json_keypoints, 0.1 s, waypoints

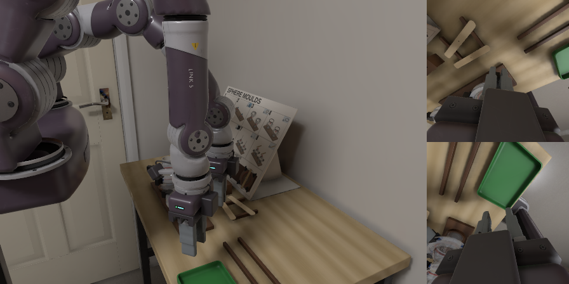R 315 -242 91, 0 0 -100, -72 -70 0, 32. L 431 -105 84, 0 0 -100, -68 -73 0, 11. Base. Camera 161 -704 483, 37 86 -35, 92 -40 -1
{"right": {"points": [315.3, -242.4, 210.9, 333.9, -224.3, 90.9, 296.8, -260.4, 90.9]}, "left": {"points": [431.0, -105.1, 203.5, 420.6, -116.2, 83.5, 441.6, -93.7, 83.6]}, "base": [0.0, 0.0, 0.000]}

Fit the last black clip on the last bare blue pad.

{"right": {"points": [315.0, -241.7, 210.8, 333.6, -224.2, 90.8, 296.3, -260.0, 90.9]}, "left": {"points": [422.9, -97.4, 201.8, 416.1, -104.7, 81.8, 429.7, -90.0, 81.8]}, "base": [0.0, 0.1, 0.000]}
